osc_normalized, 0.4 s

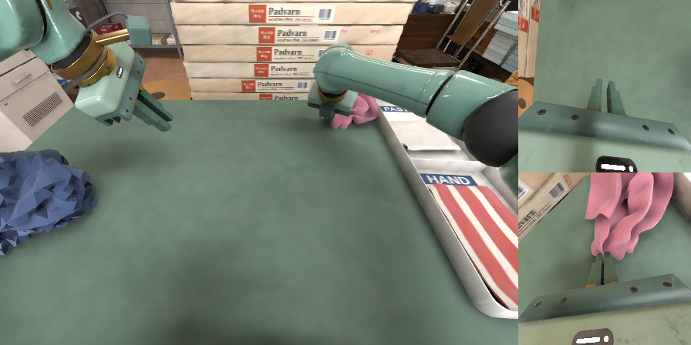R 767 -208 847, 44 -24 -87, -47 -88 1, 2. L 552 176 983, 32 -34 -88, -94 0 -34, 10. Base. Head 0 48. Camera 222 0 1206, 67 0 -74, 0 -100 0

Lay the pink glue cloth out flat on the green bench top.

[-0.134, 0.119, 0.285, 0.000, 0.000, 0.000, 0.96, 0.000, 0.000, 0.000, 0.000, 0.000, 0.000, 0.81, 0.000, 0.000, 0.000, 0.000, 0.000]
